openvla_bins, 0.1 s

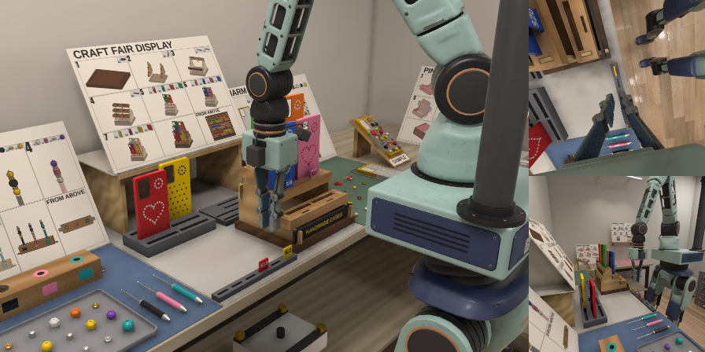R 11 88 1109, 0 94 35, 75 23 -62, 14. Base. Camera 575, 0 -94 -34

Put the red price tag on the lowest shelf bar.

124 139 124 128 128 128 25 128 128 128
